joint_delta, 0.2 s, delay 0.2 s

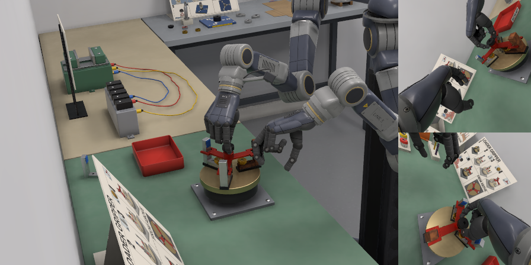R joints -51 53 22 71 -9 -85 -16, 515 171 1007, 0 0 -100, 70 71 0, 9, tips 4 30 124, 24 65 125, 7 44 70, -10 41 62, -22 40 56. L joints 75 37 -43 112 56 -86 -38, 469 360 1043, 33 13 -94, -83 51 -22, 46, tips 15 -16 124, 24 -77 125, 6 -77 125, -10 -40 66, -22 -39 60. Torso joints 622. Base. Camera 921 1373 1673, -24 -87 -44, -95 30 -8

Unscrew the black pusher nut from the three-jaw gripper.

R501501500498500501499493t493503500i508498500m500500500r500500500l500500500 L499500500499500500500501t500500500i500500500m500500500r500500500l500500500 B500500500
